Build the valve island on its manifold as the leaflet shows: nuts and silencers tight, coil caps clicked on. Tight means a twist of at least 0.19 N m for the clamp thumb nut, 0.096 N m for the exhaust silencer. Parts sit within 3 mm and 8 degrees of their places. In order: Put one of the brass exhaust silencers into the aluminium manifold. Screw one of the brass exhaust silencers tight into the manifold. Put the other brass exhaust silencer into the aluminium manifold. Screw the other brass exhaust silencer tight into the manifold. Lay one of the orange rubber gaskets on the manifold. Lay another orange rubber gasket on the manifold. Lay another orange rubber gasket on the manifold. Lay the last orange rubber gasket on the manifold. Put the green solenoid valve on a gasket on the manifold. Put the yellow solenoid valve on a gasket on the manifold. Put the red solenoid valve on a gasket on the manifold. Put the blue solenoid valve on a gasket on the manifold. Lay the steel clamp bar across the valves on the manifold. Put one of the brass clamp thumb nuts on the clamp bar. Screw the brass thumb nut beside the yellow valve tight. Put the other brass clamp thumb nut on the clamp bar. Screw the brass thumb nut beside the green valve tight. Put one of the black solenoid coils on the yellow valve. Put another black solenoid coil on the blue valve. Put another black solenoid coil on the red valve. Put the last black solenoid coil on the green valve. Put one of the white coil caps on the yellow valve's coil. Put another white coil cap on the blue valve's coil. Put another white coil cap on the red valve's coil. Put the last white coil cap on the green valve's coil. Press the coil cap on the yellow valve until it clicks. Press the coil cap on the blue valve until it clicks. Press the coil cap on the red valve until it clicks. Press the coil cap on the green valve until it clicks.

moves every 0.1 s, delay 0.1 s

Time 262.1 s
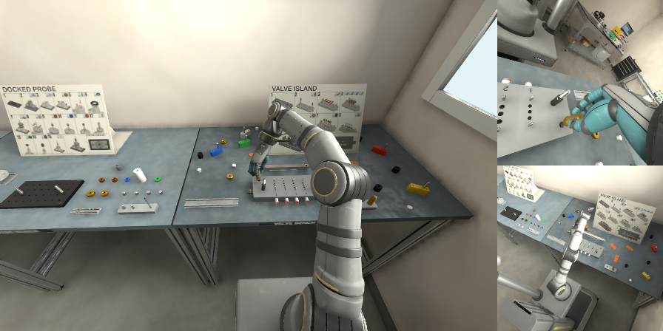C544 R509619364499600499429499429009t513528605i518548605m503550606e546571310

R500503500
R500504500t499512496i500496499
R500505500
R500505500
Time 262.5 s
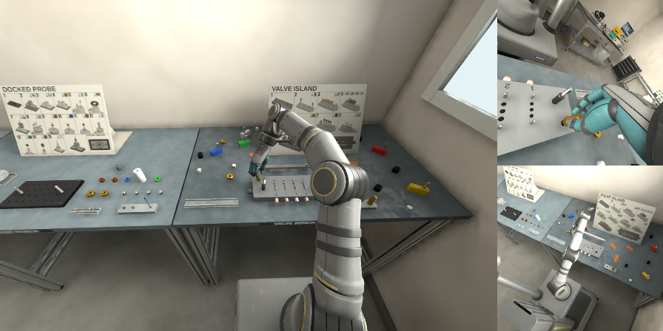C544 R509621364499600499429499429009t513528605i518548605m503550606e546571310

R500505500
hold
hold
hold
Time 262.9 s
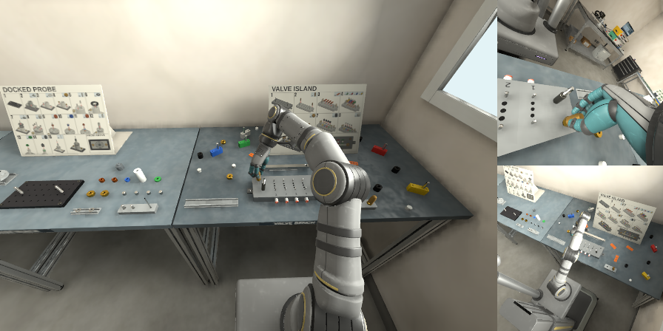C544 R509622364499600500429499429009t513528605i518548605m503550606e546571310

hold
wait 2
R498502501500523500500
R497502501500546500500
R497502501500565500500m500495498
